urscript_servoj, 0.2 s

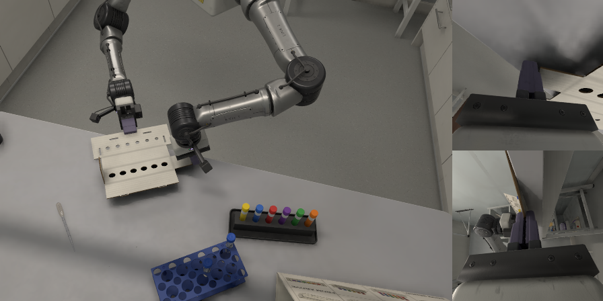R joints 41 -4 -73 69 41 3 86, 505 271 1, 40 92 1, 1 1 -100, 2. L joints 57 75 -69 102 80 -91 94, 423 481 28, -16 6 -98, 91 -38 -18, 0. Torso joints 207. Base. Camera 818 959 937, -43 -39 -81, -75 66 8
servoj([0.7153, -0.0712, -1.2823, 1.1998, 0.7182, 0.0593, 1.5084]) # right
rq_move(250) # right
servoj([0.9953, 1.3055, -1.2100, 1.7888, 1.4040, -1.5873, 1.6448]) # left
rq_move(255) # left
set_torso([0.207])
set_base([0.000, 0.000, 0.0000])

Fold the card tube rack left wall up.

servoj([0.7223, -0.0678, -1.2955, 1.1978, 0.7267, 0.0569, 1.5190]) # right
rq_move(255) # right
servoj([1.0066, 1.3057, -1.2006, 1.8010, 1.4116, -1.6066, 1.6536]) # left
set_base([0.000, 0.000, -0.0001])
